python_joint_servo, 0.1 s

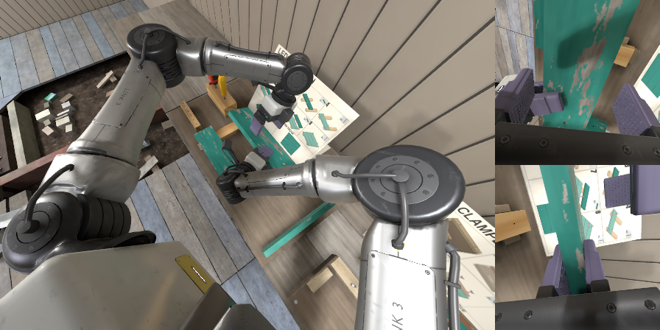R joints 100 -19 -124 107 34 -99 -126, 425 152 222, 93 6 -36, 37 -9 93, 18. L joints 91 38 -95 97 105 -102 134, 486 200 266, -36 10 -93, 89 -25 -38, 94. Torso joints 350. Base. Head 41 68. Camera 203 38 714, 28 25 -93, 66 -75 0
right.servo_j([1.738, -0.338, -2.170, 1.873, 0.589, -1.723, -2.201])
right.gripper.move(0.018)
left.servo_j([1.585, 0.671, -1.650, 1.695, 1.837, -1.782, 2.343])
left.gripper.move(0.094)
torso.move(0.350)
base.move(0.000, 0.000, 0.000)
head.move(0.719, 1.183)

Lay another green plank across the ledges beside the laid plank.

right.servo_j([1.737, -0.341, -2.174, 1.874, 0.578, -1.732, -2.187])
right.gripper.move(0.010)
left.servo_j([1.584, 0.672, -1.650, 1.694, 1.836, -1.782, 2.342])
